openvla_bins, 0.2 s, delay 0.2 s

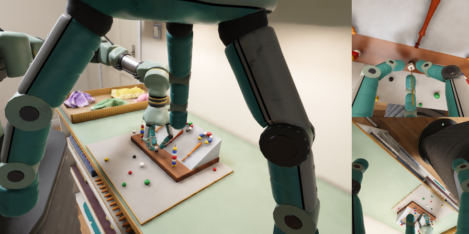R -9 33 141, -7 91 41, -79 -30 54, 142, tips 0 -82 147, 71 41 147, -71 41 147. L -70 97 727, -7 92 38, 99 11 -10, 23, tips 0 19 147, 17 -10 147, -17 -9 147. Base. Camera 448, 7 -91 -41

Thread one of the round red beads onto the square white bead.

128 128 128 128 128 128 255 128 128 128 128 128 128 128 128 128 130 108 120 128 129 128 41 128 128 128 128 128 128 128 128 128 128 128 128
